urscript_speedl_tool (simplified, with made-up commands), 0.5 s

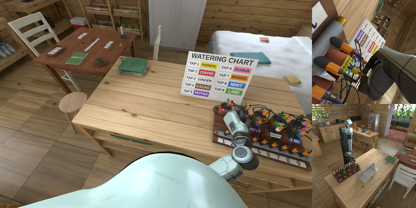R 454 553 355, 82 15 55, -56 0 83, 0, tips 22 41 129, 24 67 131, 8 54 75, -14 51 67. Base. Camera 1522, 0 79 61, 100 0 0

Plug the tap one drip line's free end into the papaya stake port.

speedl(in_tool([0.003, 0.001, 0.001, 0.00, 0.00, 0.00]), a=5)
rq_move(255)
set_thumb([0.000, 0.000, 0.000])
set_index([0.000, 0.000, 0.000])
set_middle([0.000, 0.000, 0.000])
set_ring([0.000, 0.000, 0.000])
set_base([0.000, 0.000, 0.000])
